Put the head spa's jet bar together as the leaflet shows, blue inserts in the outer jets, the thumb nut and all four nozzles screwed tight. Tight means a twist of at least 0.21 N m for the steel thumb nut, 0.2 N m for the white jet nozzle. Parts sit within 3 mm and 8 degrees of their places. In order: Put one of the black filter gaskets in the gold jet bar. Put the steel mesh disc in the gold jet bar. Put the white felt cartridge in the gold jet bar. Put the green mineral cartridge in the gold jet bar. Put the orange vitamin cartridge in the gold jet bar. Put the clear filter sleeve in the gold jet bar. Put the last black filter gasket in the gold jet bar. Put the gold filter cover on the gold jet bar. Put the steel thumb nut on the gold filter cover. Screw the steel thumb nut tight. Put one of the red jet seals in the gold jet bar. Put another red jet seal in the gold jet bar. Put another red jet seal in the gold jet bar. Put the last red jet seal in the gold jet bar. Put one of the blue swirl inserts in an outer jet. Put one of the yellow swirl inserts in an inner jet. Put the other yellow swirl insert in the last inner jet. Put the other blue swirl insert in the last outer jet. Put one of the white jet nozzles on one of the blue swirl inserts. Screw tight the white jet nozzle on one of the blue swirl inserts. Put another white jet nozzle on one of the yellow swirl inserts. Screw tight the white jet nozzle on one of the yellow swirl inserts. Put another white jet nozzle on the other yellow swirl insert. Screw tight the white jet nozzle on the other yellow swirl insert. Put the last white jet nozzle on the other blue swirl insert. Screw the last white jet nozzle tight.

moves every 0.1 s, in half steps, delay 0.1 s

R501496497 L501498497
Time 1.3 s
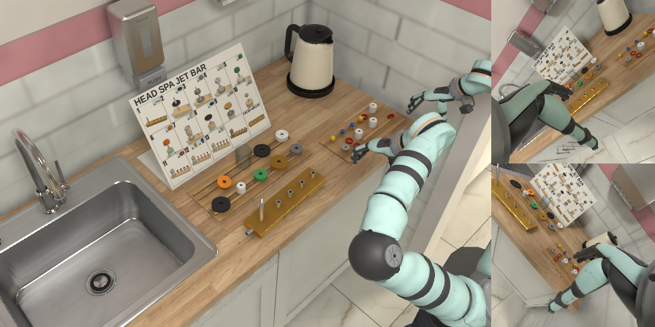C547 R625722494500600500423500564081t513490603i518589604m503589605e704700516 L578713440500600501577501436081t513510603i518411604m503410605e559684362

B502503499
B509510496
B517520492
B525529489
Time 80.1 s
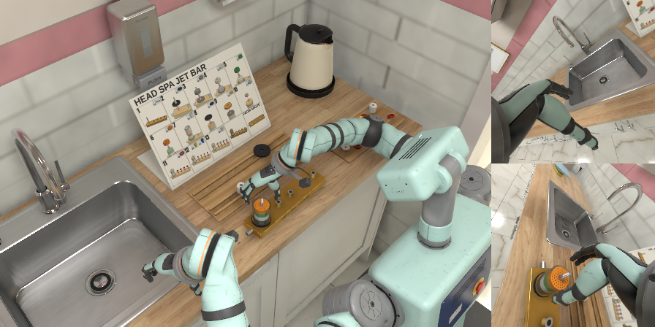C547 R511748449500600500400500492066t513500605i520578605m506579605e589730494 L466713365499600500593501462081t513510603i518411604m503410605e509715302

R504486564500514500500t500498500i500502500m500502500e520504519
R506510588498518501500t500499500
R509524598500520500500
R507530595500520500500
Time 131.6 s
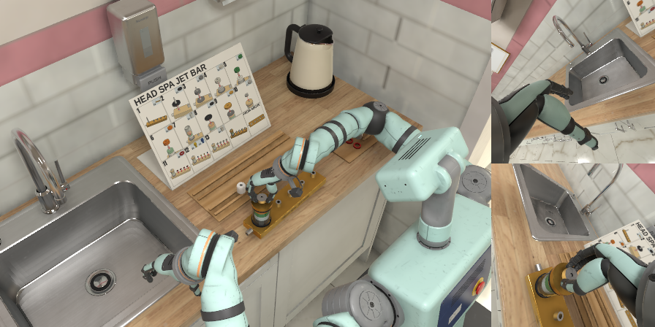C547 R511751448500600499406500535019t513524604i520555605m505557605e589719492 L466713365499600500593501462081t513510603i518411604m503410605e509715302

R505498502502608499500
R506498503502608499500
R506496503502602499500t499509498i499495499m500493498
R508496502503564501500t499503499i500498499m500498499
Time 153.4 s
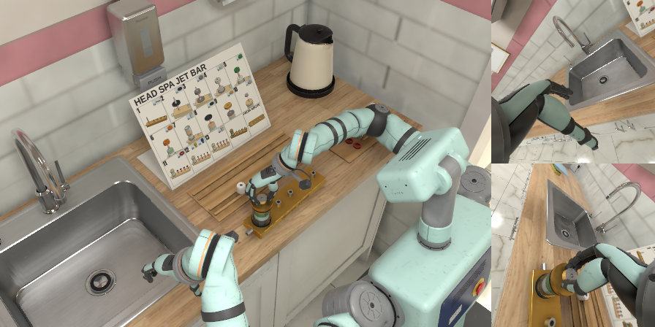C547 R511751447500600499400500494018t511524604i520552605m506557605e591724495 L466713365499600501593501462081t513510603i518411604m503410605e509715302

R505498504500536500500
R503498505500542500500
R503498505502540499500t508521493
R505498504502526499500
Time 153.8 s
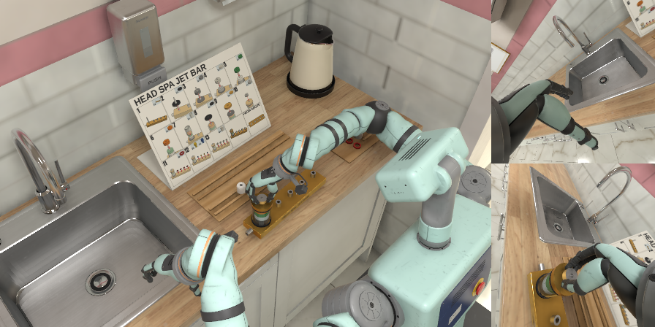C547 R511751447500600499401500515018t511524604i520552605m506557605e590719494 L466713365499600501593501462081t513510603i518411604m503410605e509715302

hold
hold
Rt509520493
R506498506500504500500
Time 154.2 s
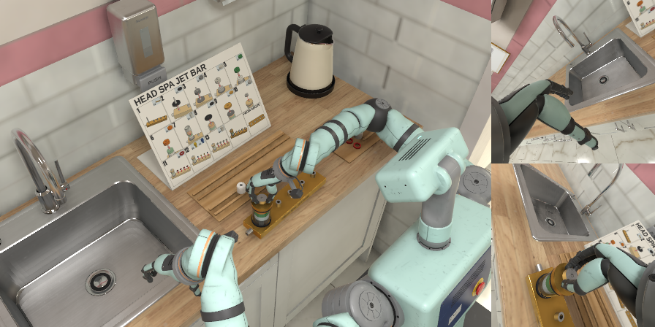C547 R511751447500600499403500525018t511524604i520552605m506558605e589717492 L466713365499600501593501462081t513510603i518411604m503410605e509715302

R506498506500520500500
R504498507502536499500
R506498506502542499500
R506498506500540500500
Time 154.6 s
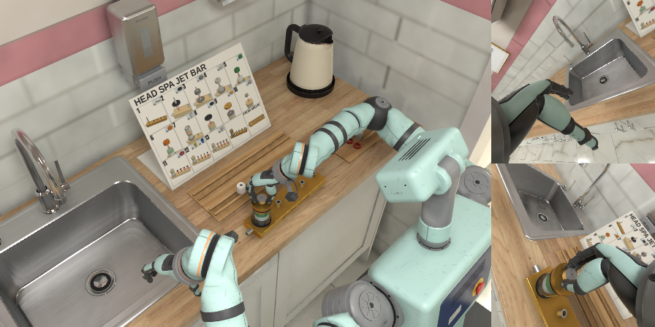C547 R511751447500600499409500541018t511524604i521552605m506558606e588713490 L466713365499600501593501462081t513510603i518411604m503410605e509715302

R506498506500526500500
hold
Rt501514494m499486494
Rt499513495i499494497
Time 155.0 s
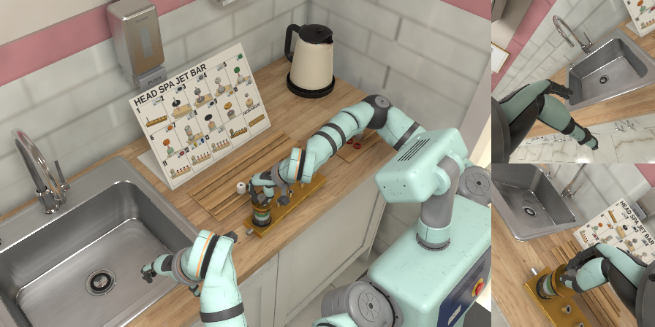C547 R511752447499600499416500554013t519528603i520550605m506557605e587709487 L465713365499600501593501462081t513510603i518411604m503410605e509715302

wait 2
Rt498511496i499496498m499489496
Rt499504499i499499500m499496499
Rt500499500i500501500m500501500
Rt500499500i500501500m500501500
Rt500498500i500501500m500501500
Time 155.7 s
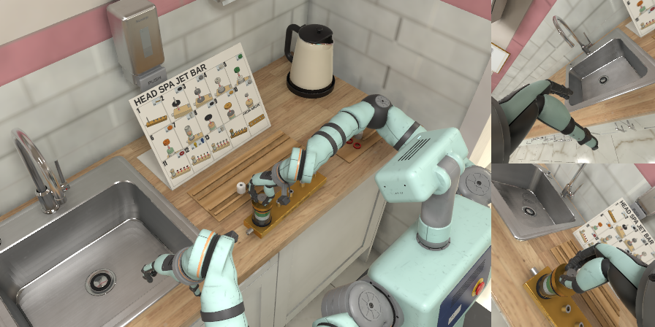C547 R511752447499600499416500554016t519527603i520551604m506559606e587709487 L466713365499600501593501462081t513510603i518411604m503410605e509715302

Rt500498500i500502500m500501500
Rt499493500i500507500m500505499
Rt495491500i500509500m499505499
Rt494492501i499509501
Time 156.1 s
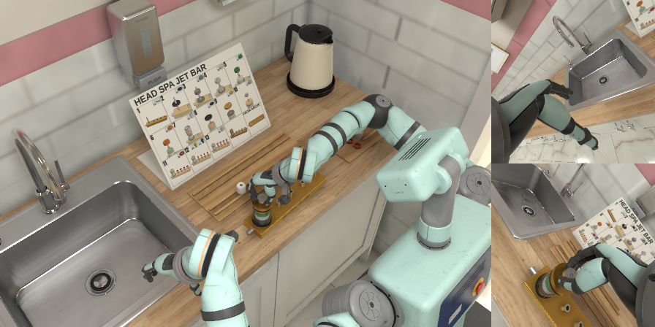C547 R511752448499600499416500555024t519523603i521557605m506562605e587709487 L466713365499600500593501462081t513510603i518411604m503410605e509715302

Ri499505500m499500500
Ri499501501m500498501
Ri500499500
R504496500500492500500t499500500i500499500m500498500
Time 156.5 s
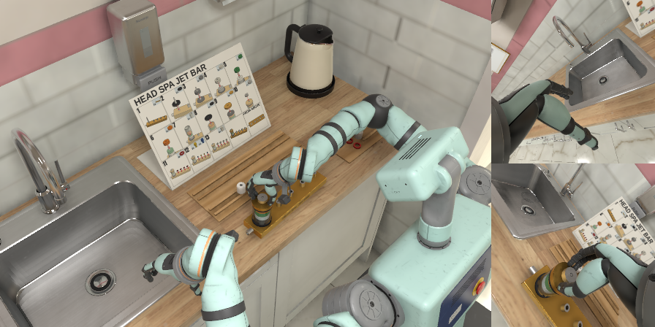C547 R511752448500600499416500555034t514516604i520563605m506564605e587709487 L466713365499600500593501462081t513510603i518411604m503410605e509715302

R505496502500460500500e512544530
R505498502500426500500
R503498501500412500500
R503498501500410500500
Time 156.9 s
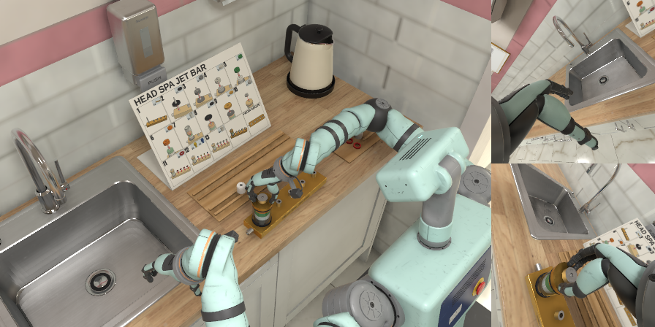C547 R512751448501600499401501511033t513516604i520562605m505562605e590720494 L466713365499600500593501462081t513510603i518411604m503410605e509715302

R502498499500408500500
R502496499498408501500
R502496499498408501500e483552486
R503498501500408500500
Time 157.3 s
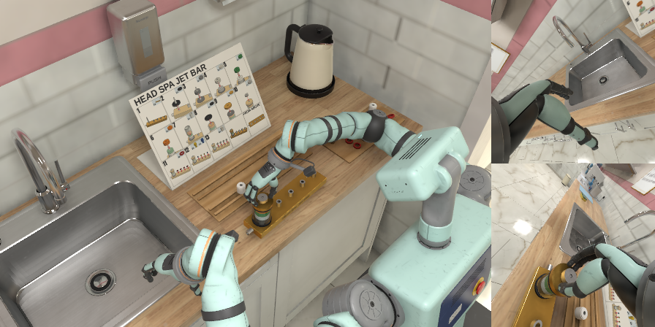C547 R512751448501600500413501451033t513516604i520562605m505562605e591730496 L466713365499600501593501462081t513510603i518411604m503410605e509715302

R504498503500408500500
R503498501500408500500
R503498498500408500500
R503496498501416502500t500502500i500498500m500498500
